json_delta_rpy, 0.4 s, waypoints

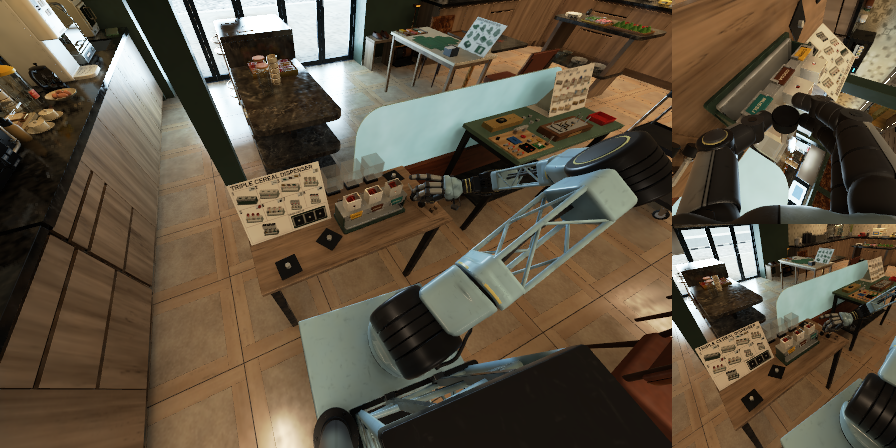R 582 -389 198, 43 77 -46, 5 49 87, 33, tips 0 -27 176, 30 18 176, 0 30 179, -30 95 176. Base. Camera 11 181 938, 57 -18 -80, -30 -96 0

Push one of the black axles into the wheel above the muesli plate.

{"arm": {"position": {"x": 0.5, "y": 17.3, "z": -6.1}, "rotation": {"roll": 6.1, "pitch": -0.4, "yaw": 7.9}, "grip": 0.12, "thumb": {"thumb_x": 0.0, "thumb_y": 7.0, "thumb_z": -2.0}, "index": {"index_x": 0.0, "index_y": 0.4, "index_z": 0.7}, "middle": {"middle_x": 0.0, "middle_y": -11.0, "middle_z": -3.0}, "ring": {"ring_x": 0.0, "ring_y": 0.7, "ring_z": -0.2}}}
